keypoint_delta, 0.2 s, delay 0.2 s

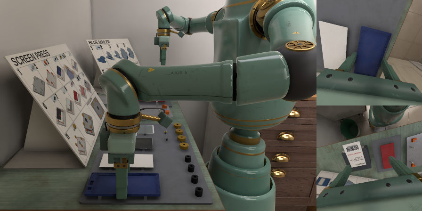R 28 151 1180, 0 100 0, 5 0 -100, 110. L -59 309 426, 0 100 0, 5 0 -100, 71. Base. Camera 334, 2 31 95, 100 -5 0

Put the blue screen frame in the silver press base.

R500500500 L502489499499499505499499496 B500500500
